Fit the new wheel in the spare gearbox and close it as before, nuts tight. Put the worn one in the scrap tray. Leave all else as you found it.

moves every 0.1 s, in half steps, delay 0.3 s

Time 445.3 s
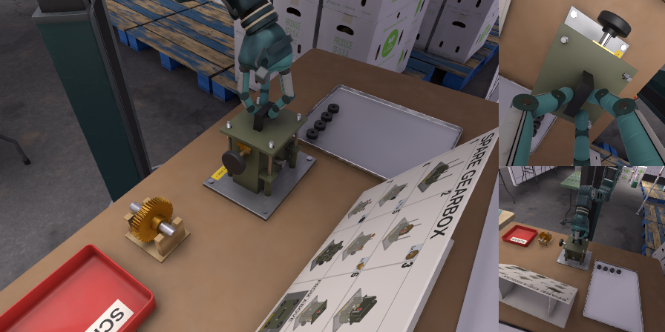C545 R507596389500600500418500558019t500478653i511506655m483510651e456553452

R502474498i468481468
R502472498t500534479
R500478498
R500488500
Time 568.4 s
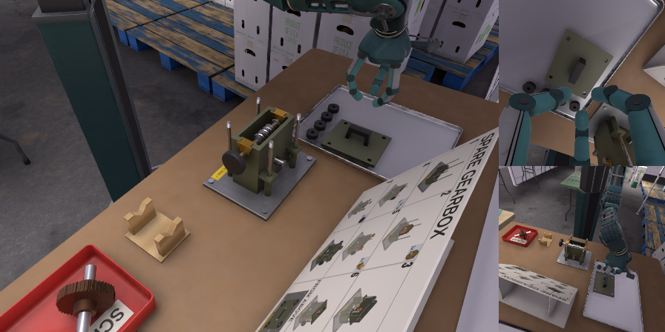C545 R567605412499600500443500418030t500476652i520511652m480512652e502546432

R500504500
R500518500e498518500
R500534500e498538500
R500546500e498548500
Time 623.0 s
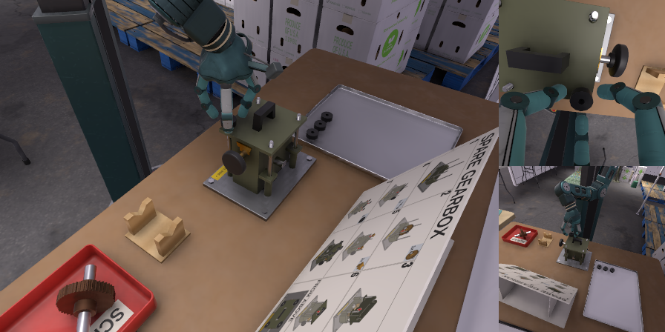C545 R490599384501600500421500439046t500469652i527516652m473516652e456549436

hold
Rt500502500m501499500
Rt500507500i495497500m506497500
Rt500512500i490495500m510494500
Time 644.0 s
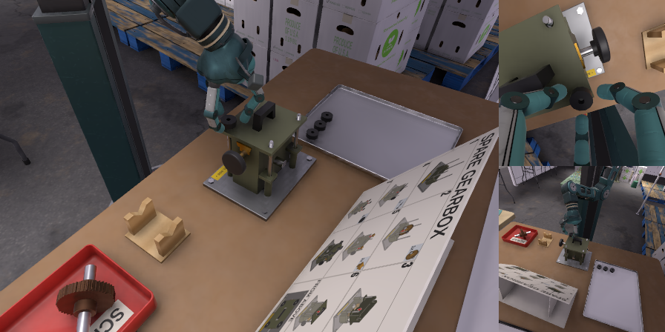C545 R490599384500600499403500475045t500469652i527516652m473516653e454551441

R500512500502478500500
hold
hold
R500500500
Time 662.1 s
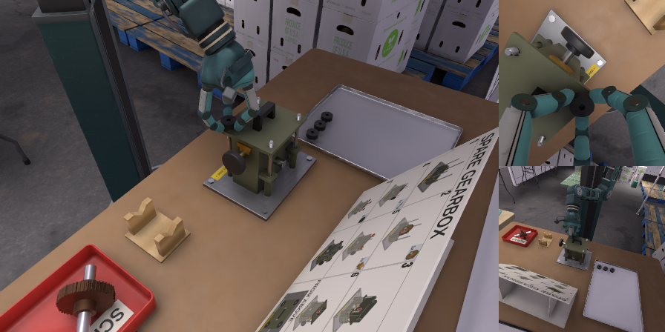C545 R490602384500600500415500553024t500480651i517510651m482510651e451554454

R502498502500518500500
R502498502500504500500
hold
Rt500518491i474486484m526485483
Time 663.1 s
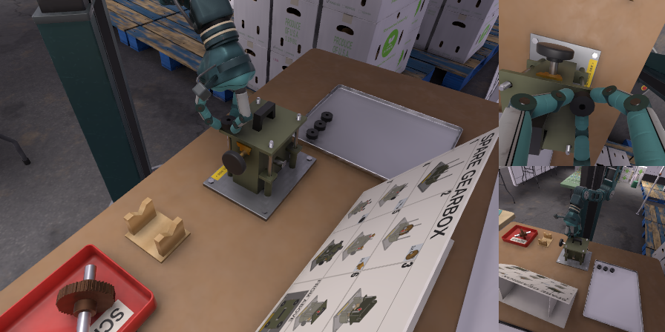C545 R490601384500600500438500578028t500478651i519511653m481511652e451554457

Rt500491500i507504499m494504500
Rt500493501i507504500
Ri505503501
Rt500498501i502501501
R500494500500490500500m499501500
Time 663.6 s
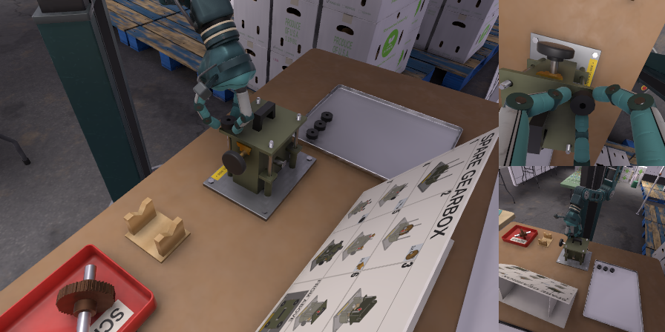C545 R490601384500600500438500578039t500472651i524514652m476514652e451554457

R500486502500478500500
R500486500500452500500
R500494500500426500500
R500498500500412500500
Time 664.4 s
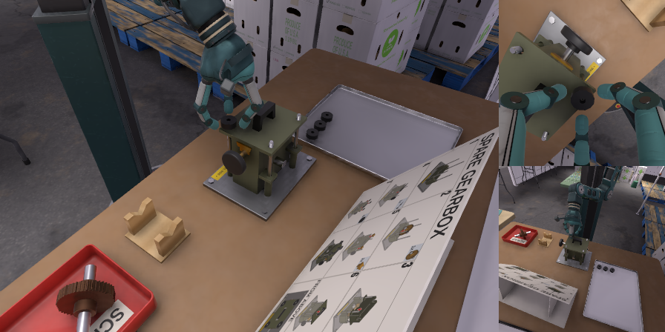C545 R490599385500600499404500527046t500469652i527516652m473516652e452553450

R500498500500410500500
R500506500500432500500
R500516498500458500500
R500514500502480502500
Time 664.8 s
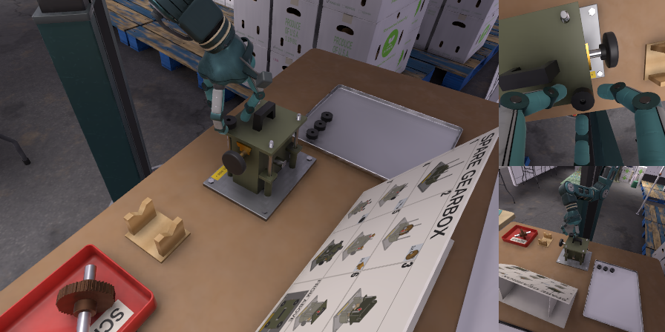C545 R490599385500600499409500459046t500469652i527516652m473516652e455550439

R500504500
R498500500500500500500
hold
Rt500501500i498499500m501500500
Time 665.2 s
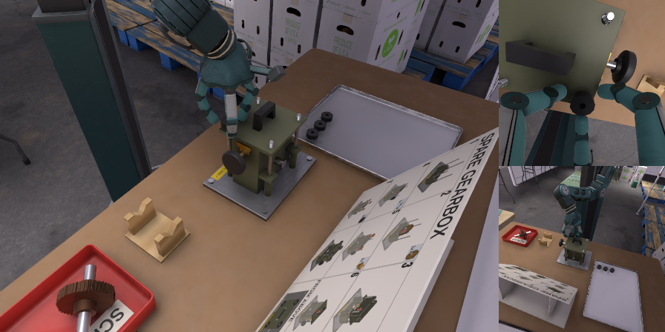C545 R490602384500600500424500435046t500469652i527516652m473516652e456548436

Rt500507500i494496500m505497500
Rt500512500i490494500m509495500
Rt500511500i490494500m510494500
Rt500507497i490494496m509495497
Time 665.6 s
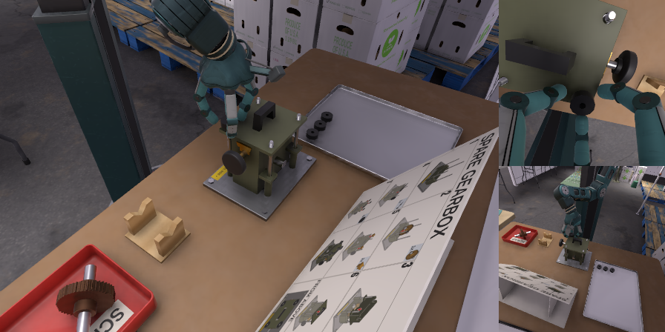C545 R490602384500600500424500435045t500469652i527515653m473515652e456548436

Rt500520489i475485484m524486485
Rt500526484i468482476m530483478
R500498500500518500500t500524487i470483479m528484481
R498498500500540500500t500526485i468481476m531482477
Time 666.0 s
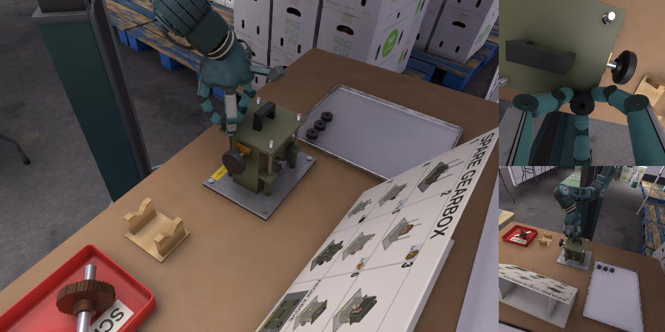C545 R490602384500600500424500435026t500478652i519511653m482511652e456548436

R498498502500550500500i467481475m532481476
R498498502500552500500t500528483i465480472m534480473
R498498502500552500500t500531479i462478466m538478467
R498498502500552500500t500535476i458476461m541476462
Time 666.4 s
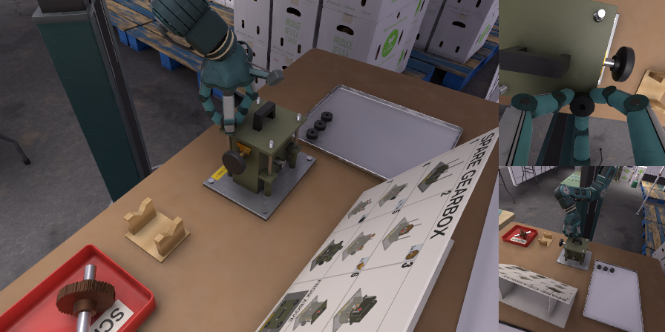C545 R490602384500600500413500451024t500480651i518510651m482510651e455550439

R498498502500554500500t500536474i457475458m542476459
R498498502498554500500
R498498502498552500500t500535475
R498498502500552500500
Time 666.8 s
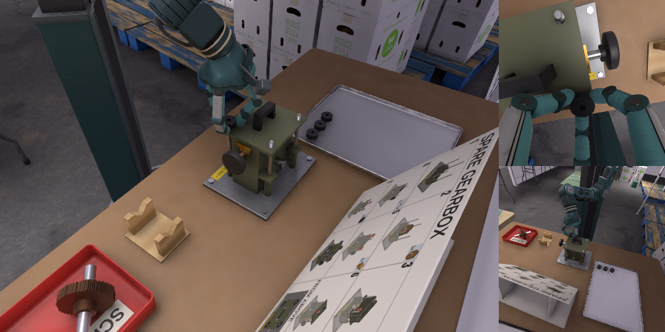C545 R490602384500600501401500489023t500481650i517510651m482510651e453552446

R498498502500554500500
R498498504498554500500
R498498504498552500500
R500498504500552500500
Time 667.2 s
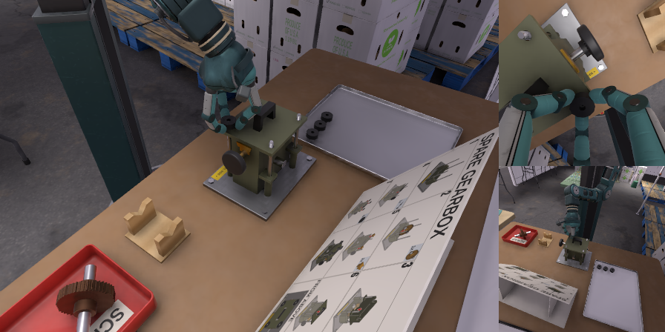C545 R490602384500600501404500529023t500481650i517510651m482510651e451553451

R500498504500552500500
R500498504498552498500
R500498504498534498500
R500496504500514500500
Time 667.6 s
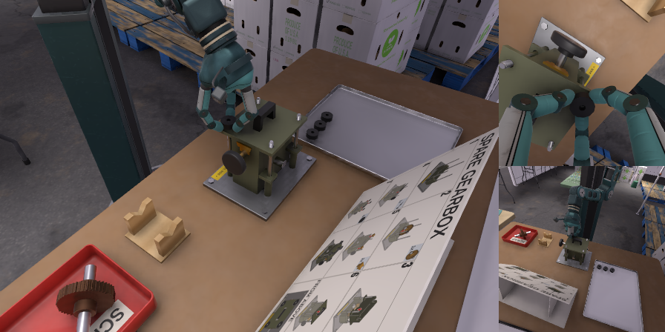C545 R490602384500600500423500564023t500481650i517510651m482510651e451554456

hold
hold
Rt500531480i462478466m538477466
Rt500514493i481489489m519489489
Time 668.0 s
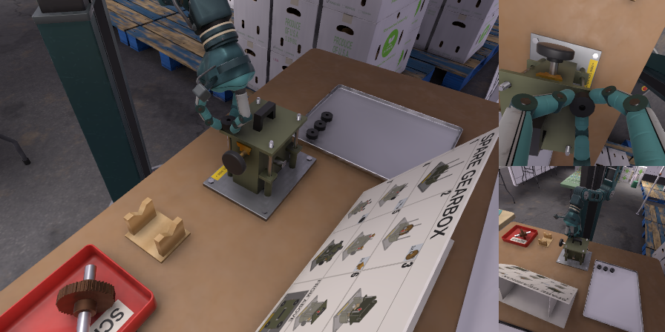C545 R490602384500600500438500578023t500481650i517510651m482510651e451554457

Rt500499500i500500501m500500501
Rt500499500i501500500m499500500
Rt500499500i501500500m499501500
R500500502t500499499i501500499m499501499
Rt500497499i503502499m497502499
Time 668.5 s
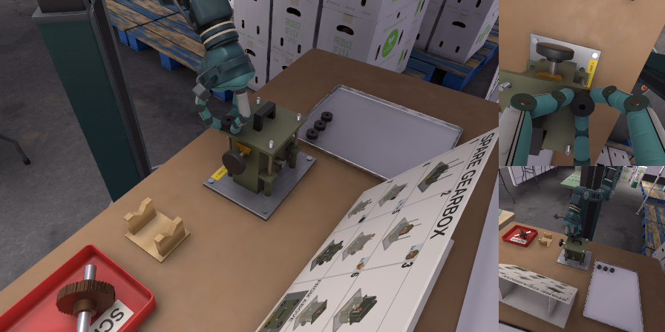C545 R490602384500600500438500578027t500478651i519511652m481511652e451554457

Rt500492500i507504499m494504500
Rt500491501i508504500m494503501
Rt500494502i505503501
Rm498501501
R500492500500490500500m498501501
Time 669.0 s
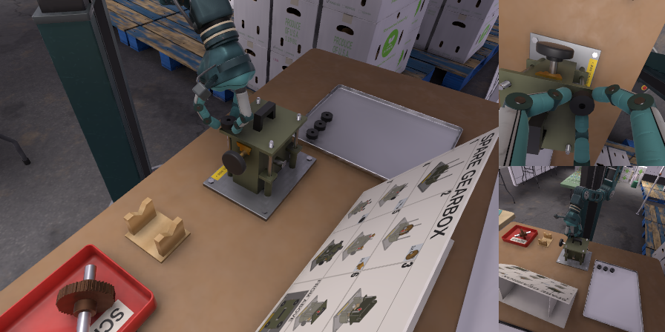C545 R490602384500600500438500578038t500473651i524514651m477514651e451554457

R500484500500478500500
R498486500500452500500
R498494500500424500500
R500498498500412500500
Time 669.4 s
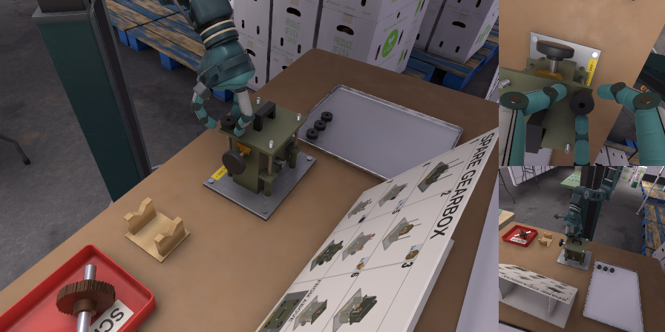C545 R490600384500600500434500575046t500468652i527516652m473515652e451554457

R500500498500410500500
R500500498500408500500
R500500500500408500500
R500500500500410500500
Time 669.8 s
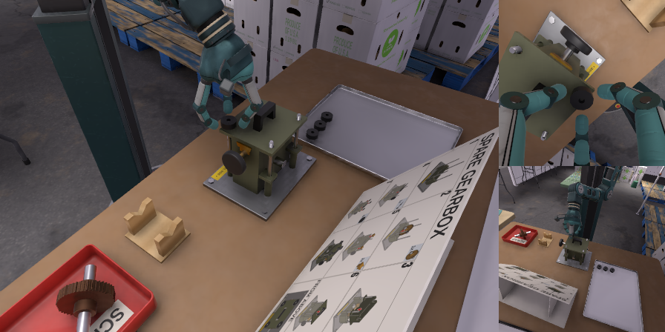C545 R490599385500600500404500528046t500469652i527516652m473516653e452553450

R500500498502412502500
R502506498502432502500
R502516500500458500500
R500516500500480500500
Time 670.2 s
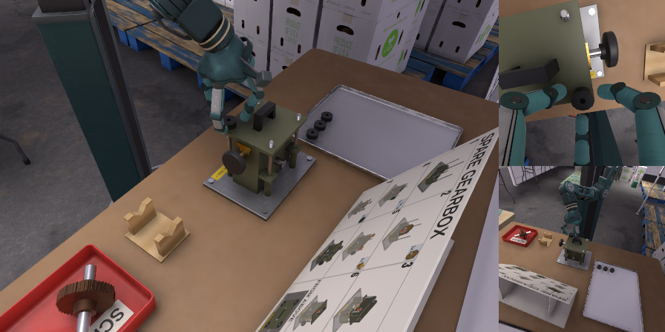C545 R490599385500600499409500459046t500469652i527516652m473516653e455550439

hold
hold
R500502500500500500500
hold
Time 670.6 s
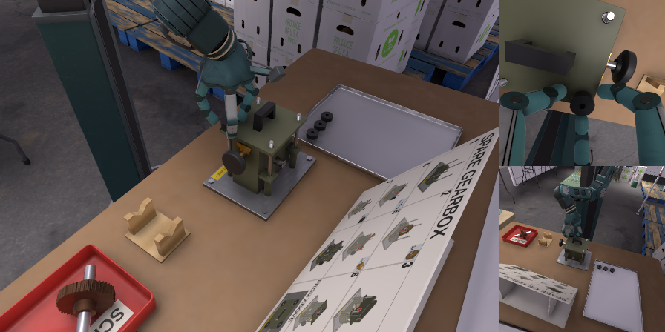C545 R490602384500600500424500435046t500469652i527516652m473516653e456548436

Rt500501500i499500500m502499500
Rt500507500i494497500m507496500
Rt500512500i490494500m511494500
Rt500511500i501500500
R500502502500502502500t500502498i493496497m506497497
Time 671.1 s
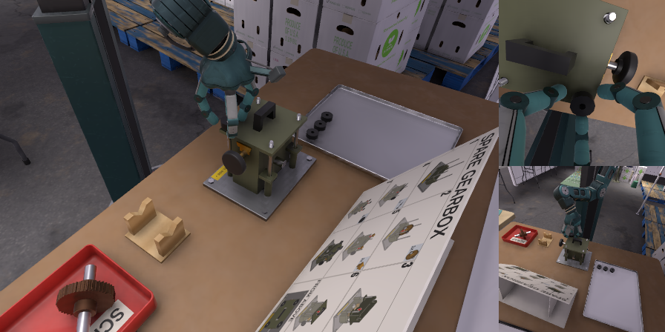C545 R490602384501600500424500435043t500470652i527515652m475515653e456548436

R500502502500518502500t500500498i492496496m504497496
R500502502500540500500t500508497i485491495m511494495
R500500502500550500500t500510497m511493495
R500498502500552500500i487493496m512493496
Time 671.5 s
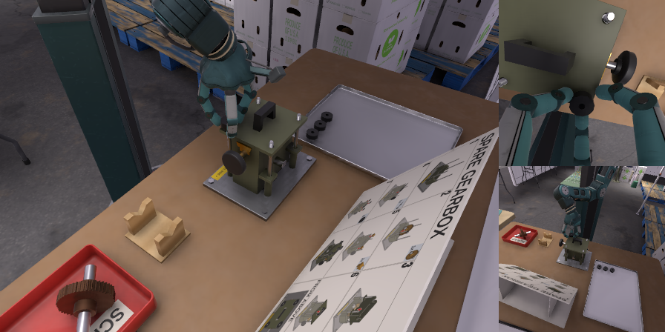C545 R490602384500600500420500439031t500477651i524514652m481511652e456549436

R500500502500552500500t500510496m513492494
R502500502500554500500t500511496i488493495m513492494
R502500502498554500500i486492494m514491493
R500500502498552498500t500512495i485491493m515490492
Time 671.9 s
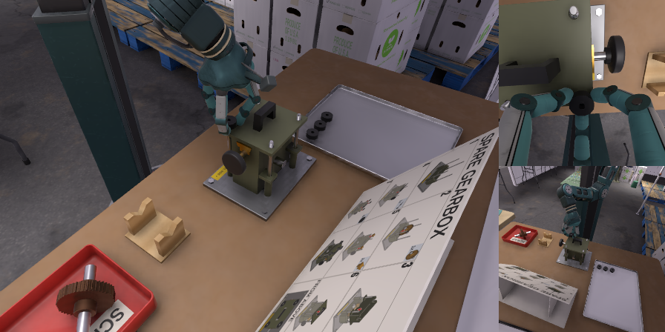C545 R490602384500600500403500474026t500479652i519511652m482510652e454551442

R500500500500552498500t500513494i484491491m517490491
R502500500500554500500
R502500502498554500500t500515493i483490490m518488490
R500500502498552500500i482489490m519488489
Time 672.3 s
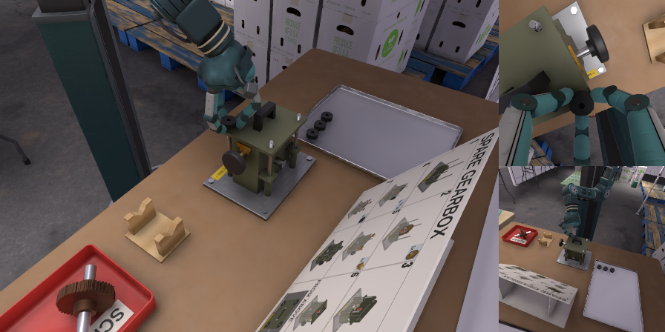C545 R490602384500600500401500514025t500479652i518511652m482510652e452553449

R500498500500552500500t500516493i481488489m520487489
R502498500500552500500t500517492i480488488m521487488
R502498500498552500500t500518491i479487487m521486487
R502498502498550500500i478486486m522485486
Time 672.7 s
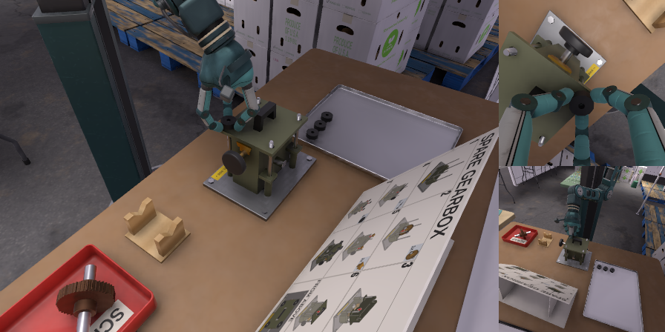C545 R490602384500600500415500552025t500479652i518511651m483510652e451554454

R502498500498534500500t500519490i477486485m523485485
R502498500500514500500t500520490i476485485m524484485
Rt500521490i475485484m525484484
Rt500521489i474484483m526483483
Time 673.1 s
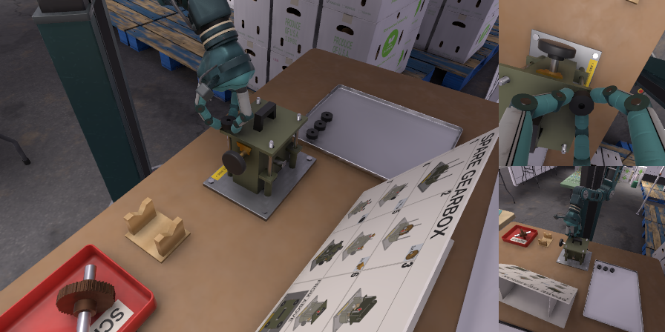C545 R490602384500600500437500578024t500479652i518510651m483510652e451554457

Rt500519491i477486486m523485486
Rt500508497i490494495m510493495
Rt500499500i501500500m500500501
Rt500499500m499501500
Rt500498500i501501500m499501500
Rt500498499i501501499m498501499
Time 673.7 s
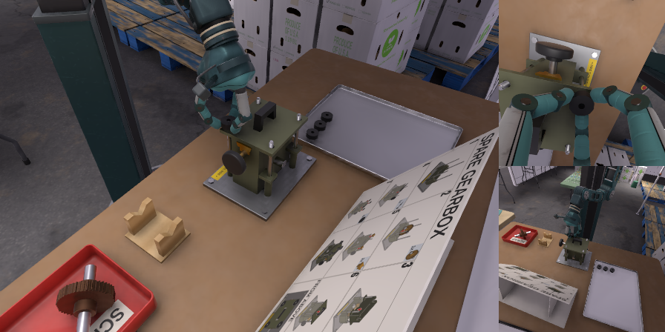C545 R490602384500600500438500578026t500479652i519511652m482510652e451554457

Rt500496499i503502499m496502499
Rt500493500i507504500m492504500
hold
Rt500496501i504502501
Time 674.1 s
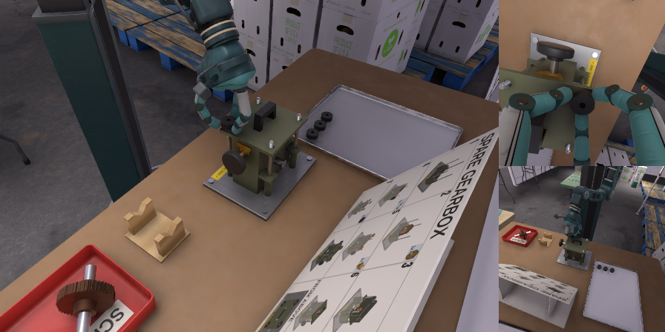C545 R490601384500600500438500578032t500476651i522513651m480512652e451554457

Rt500498501
R498502500500488500500
R498502500500474500500t500499500
R498502500500448500500
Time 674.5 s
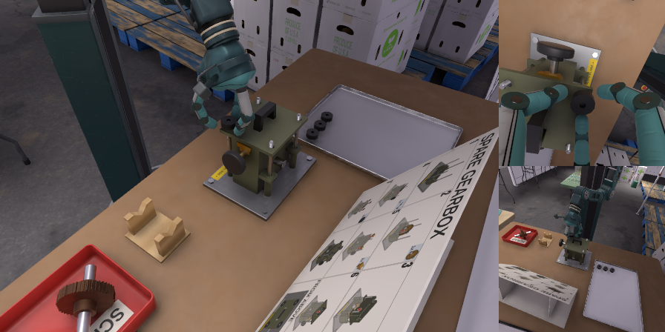C545 R490601384500600500438500578045t500470652i527516652m473516652e451554457

R500502500500424500500
R500500498500440500500
R500500498500476500500
R500500500500496500500
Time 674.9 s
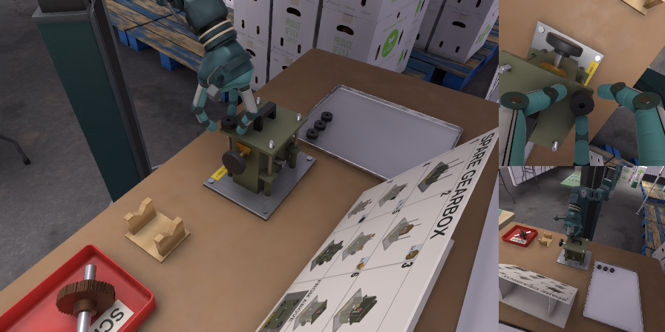C545 R490602384500600500413500550046t500469652i527516652m473515652e451554454

hold
hold
hold
Rt500504500i497498500m504498500
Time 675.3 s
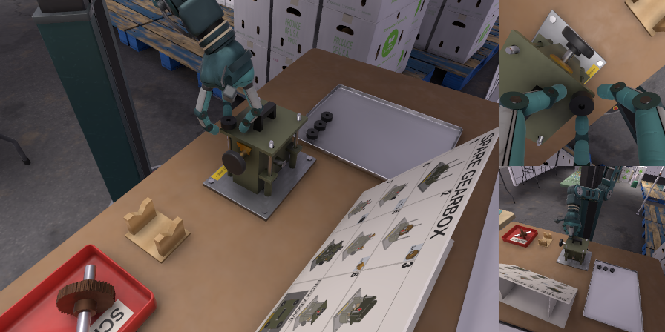C545 R490602384500600500408500540046t500469652i527516652m473516652e451554453

Rt500510500i492495500m509495500
Rt500512500i490494500m510494500
Rt500502499i497498499m503498499
Rt500514494i481489491m519489490
Rt500528483i466480474m536479473
